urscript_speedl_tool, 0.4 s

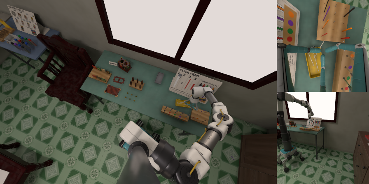R 546 1208 303, 20 96 -21, -71 -1 -70, 15, tips 0 -13 167, 12 7 167, -12 7 167. Base. Head 39 69. Camera 2038, 0 93 36, 100 0 0

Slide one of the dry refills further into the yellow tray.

speedl(in_tool([0.000, 0.001, 0.067, 0.00, 0.00, 0.00]), a=5)
rq_move(233)
set_thumb([0.000, 0.000, 0.000])
set_index([0.000, 0.000, 0.000])
set_middle([0.000, 0.000, 0.000])
set_base([0.000, 0.000, 0.000])
set_head([0.00, 0.00])
